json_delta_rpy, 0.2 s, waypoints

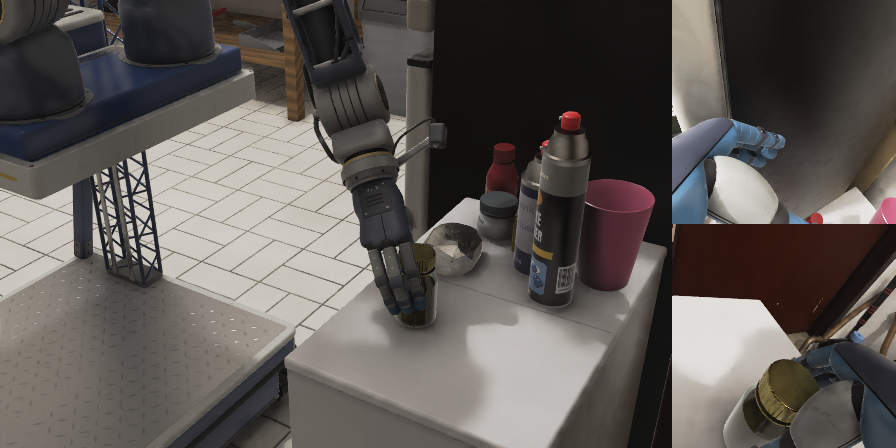R 770 -93 650, 31 11 -94, 49 -87 6, 76, tips 13 -5 104, 18 84 106, 3 84 105, -10 84 102. L 629 167 999, 75 -24 -62, -16 -97 19, 81, tips 13 10 103, 18 -89 104, 3 -89 105, -11 -90 102. Camera 1128 -778 1140, -49 73 -48, 84 55 -2

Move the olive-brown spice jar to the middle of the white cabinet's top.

{"right": {"position": {"x": 0.0, "y": -0.3, "z": 0.3}, "grip": 0.66, "thumb": {"thumb_x": 0.0, "thumb_y": 13.0, "thumb_z": 0.0}, "index": {"index_x": 0.0, "index_y": -11.0, "index_z": 0.0}, "middle": {"middle_x": 0.0, "middle_y": -12.0, "middle_z": 0.0}, "ring": {"ring_x": 0.0, "ring_y": -12.0, "ring_z": 0.0}}, "left": {"position": {"x": 0.0, "y": 0.0, "z": -0.1}}}
